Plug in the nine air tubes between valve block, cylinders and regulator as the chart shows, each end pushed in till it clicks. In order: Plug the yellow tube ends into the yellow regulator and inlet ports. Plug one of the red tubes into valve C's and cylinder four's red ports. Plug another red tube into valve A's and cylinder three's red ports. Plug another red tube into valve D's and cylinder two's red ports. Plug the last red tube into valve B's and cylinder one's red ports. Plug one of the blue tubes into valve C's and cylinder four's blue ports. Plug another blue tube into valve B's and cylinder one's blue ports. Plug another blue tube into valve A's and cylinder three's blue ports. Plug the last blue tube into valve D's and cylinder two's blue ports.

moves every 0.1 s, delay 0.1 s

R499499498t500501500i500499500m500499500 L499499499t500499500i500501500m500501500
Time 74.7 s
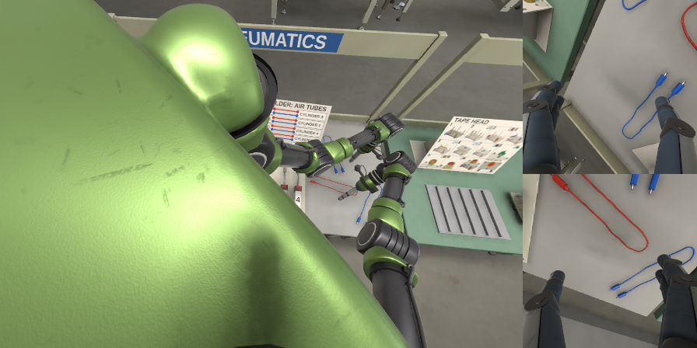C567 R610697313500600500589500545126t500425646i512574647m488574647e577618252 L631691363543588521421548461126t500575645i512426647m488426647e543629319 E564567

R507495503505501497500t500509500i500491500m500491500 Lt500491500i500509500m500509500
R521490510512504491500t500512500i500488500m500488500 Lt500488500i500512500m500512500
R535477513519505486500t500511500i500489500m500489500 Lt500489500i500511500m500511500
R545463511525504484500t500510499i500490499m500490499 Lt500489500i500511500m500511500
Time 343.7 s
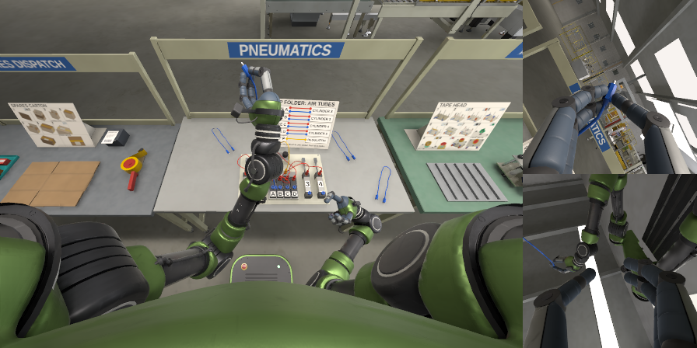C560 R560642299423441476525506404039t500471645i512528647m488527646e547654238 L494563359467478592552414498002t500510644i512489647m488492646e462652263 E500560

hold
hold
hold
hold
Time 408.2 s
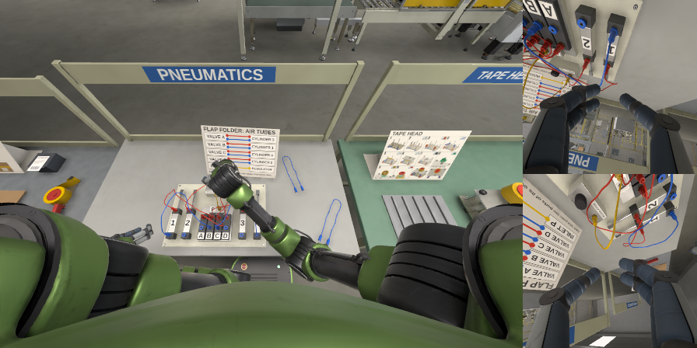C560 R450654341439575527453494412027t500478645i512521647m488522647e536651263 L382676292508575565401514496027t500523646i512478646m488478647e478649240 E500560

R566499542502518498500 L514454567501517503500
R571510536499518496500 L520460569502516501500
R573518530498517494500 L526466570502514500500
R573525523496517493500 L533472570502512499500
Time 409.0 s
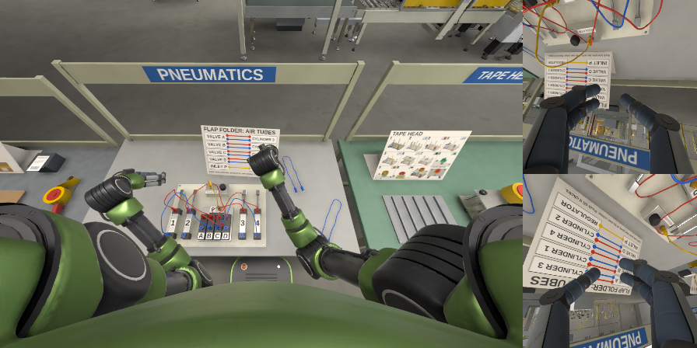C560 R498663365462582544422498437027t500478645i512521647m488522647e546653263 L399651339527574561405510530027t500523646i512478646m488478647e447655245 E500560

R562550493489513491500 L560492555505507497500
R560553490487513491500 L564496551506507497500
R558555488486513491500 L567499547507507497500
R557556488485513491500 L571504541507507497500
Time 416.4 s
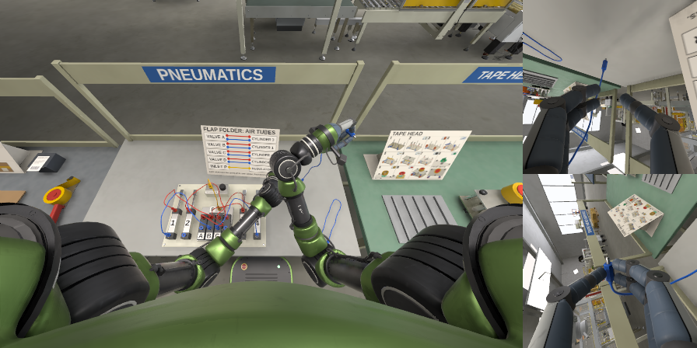C560 R567598344582531547473595484008t500487644i512512646m488512646e549654258 L538691355565563543445500583027t500523646i512478646m488478647e452655253 E500560

L530523490498505503500
R500499499501500500500 L518514496
L509507499499501501500
hold
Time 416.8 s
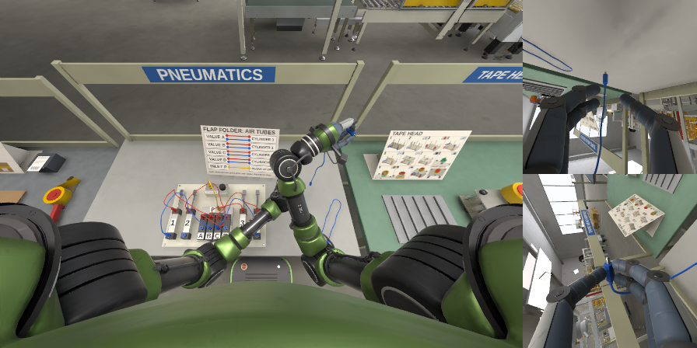C560 R567598344582531548473595485008t500487644i512512646m488512646e548654258 L548699351565566538450500586027t500523646i512478646m488478647e457654256 E500560

hold
hold
hold
hold
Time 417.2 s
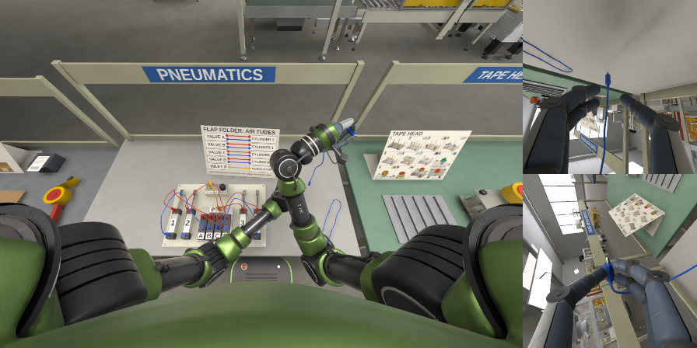C560 R567597344582531548473595485008t500487644i512512646m488512646e549654259 L549700351564567537450500586027t500523646i512478646m488478647e458654257 E500560

hold
hold
hold
hold
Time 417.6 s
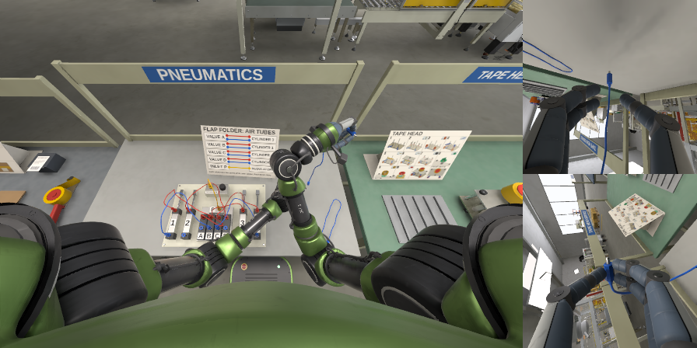C560 R567598344582531548473595485008t500487644i512512646m488512646e548654258 L549700351564567537450500586027t500523646i512478646m488478647e458654257 E500560

hold
hold
hold
Rt500513495i500487494m500487494
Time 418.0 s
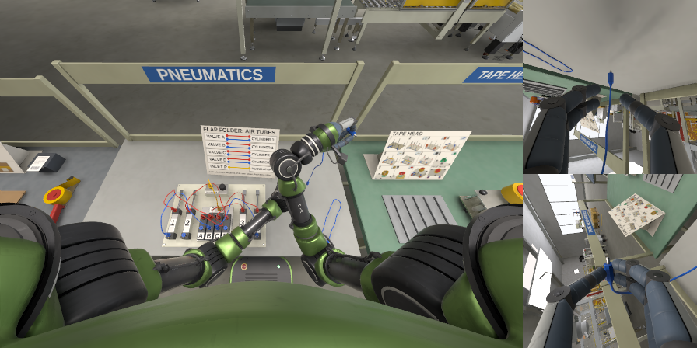C560 R567598344582531548473595485008t500487644i512512646m488512646e549654259 L549700351564567537450500586027t500523646i512478646m488478647e458654257 E500560

hold
hold
hold
hold
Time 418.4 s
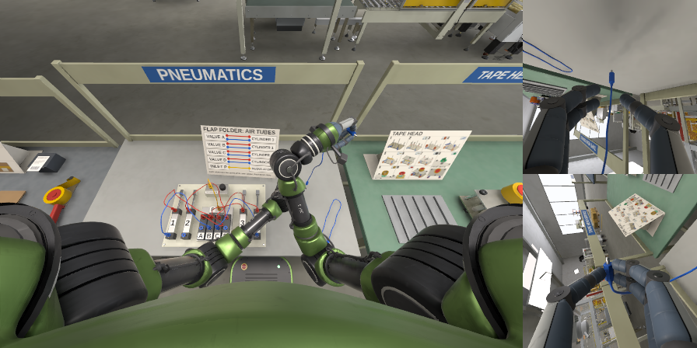C560 R567598344582531548473595485008t500486644i512511646m488511646e549654258 L549700351564567537450500586027t500523646i512478646m488478647e458654257 E500560

hold
hold
hold
hold
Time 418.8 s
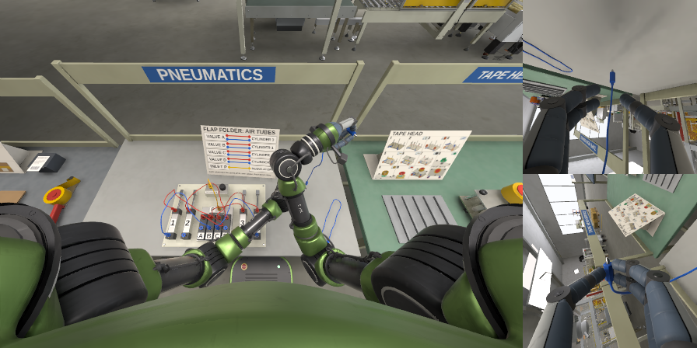C560 R567598344582531548473595485008t500486644i512511646m488511646e549654259 L549700351564567537450500586027t500523646i512478646m488478647e458654257 E500560

hold
hold
hold
hold
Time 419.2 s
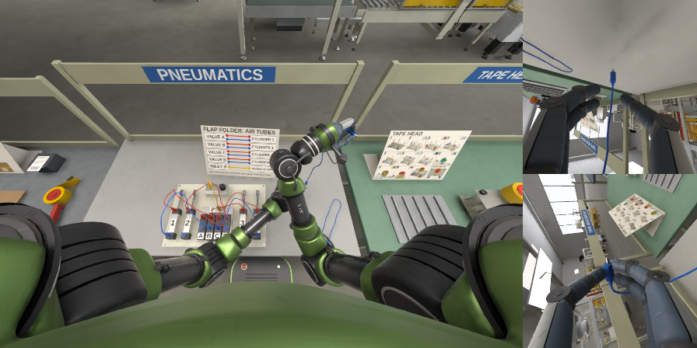C560 R567598344582531548473595485008t500486644i512511646m488511646e549654259 L549700351564567537450500586027t500523646i512478646m488478647e458654257 E500560

hold
hold
L509512510501505498500
L519525520501510496500
L526533525501514494500
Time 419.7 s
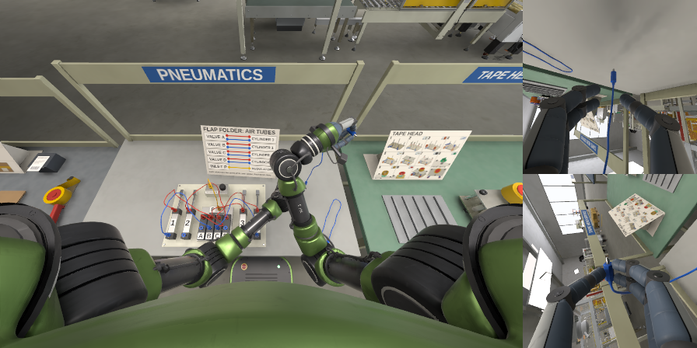C560 R567597344582531548473595485008t500486644i512511646m488511646e549654259 L549701352565566537451500587027t500523646i512478646m488478647e459654258 E500560

L527531522500513494500
R500500499 L523524515500509496500
L518517508500505498500
L511510503
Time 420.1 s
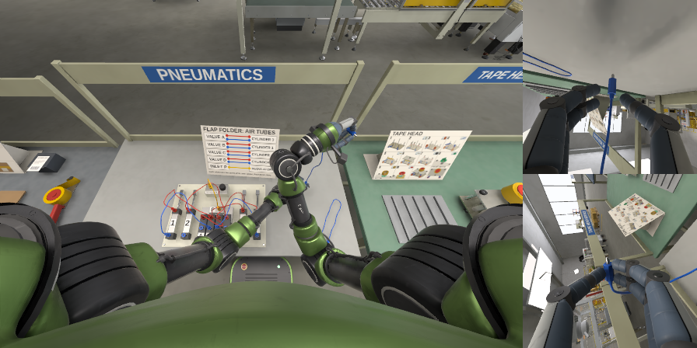C560 R567598344582531548473595485008t500486644i512511646m488511646e548654258 L559711359574562527464502593027t500523646i512478646m488478647e467650268 E500560

hold
L502500500
hold
hold
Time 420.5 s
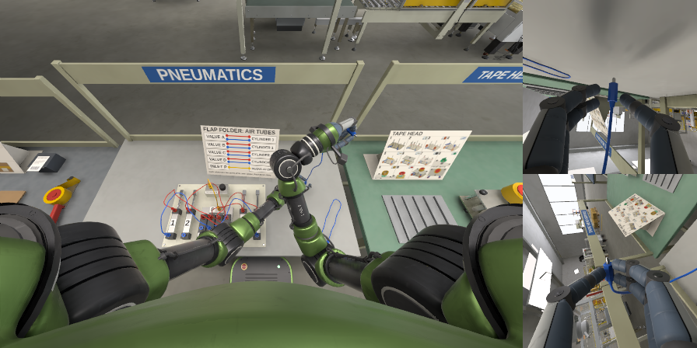C560 R567598344582531548473595485008t500486644i512511646m488511646e548654258 L562714361575561525466503594027t500523646i512478646m488478647e470648272 E500560

hold
L498500500500500501500
L497500500t500495500i500504500m500505500
L496500500i500505500
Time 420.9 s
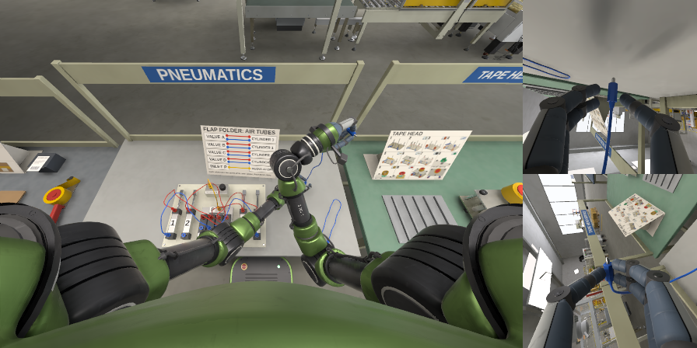C560 R567598344582531548473595485008t500486644i512511646m488511646e549654258 L562714361575561525466503594027t500523646i512478646m488478647e470648272 E500560

L497500500500500501500t500494500m500505500
Lt500494500i500505500m500505500
Lt500494500i500505500m500505500
L500499499t500494500i500505500m500505500
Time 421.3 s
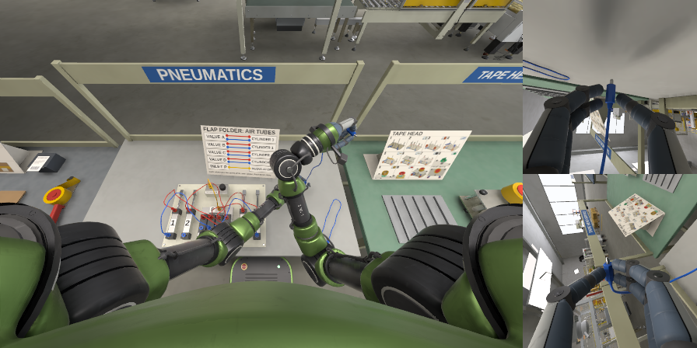C560 R567598344582531548473595485008t500486644i512511646m488511646e549654258 L561715361574562525466502594016t500517646i512483646m488484647e470648272 E500560

Lt500494500i500505500m500505500
Lt500499500i500501500m500505500
Lm500503500
Lt500492497i500506498m500505498
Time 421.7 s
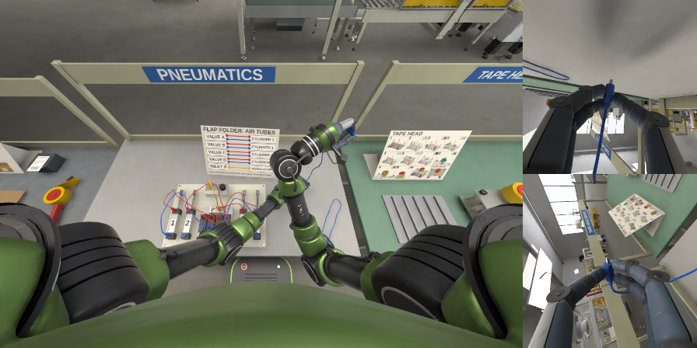C560 R567598344582531548473595485008t500486645i512511646m488511646e548654258 L561715361574563525466502594008t500512646i512486647m488488647e470648272 E500560

Lt500485493i500511496m500508496
hold
Li500512495m500508496
Li500514494m500507497
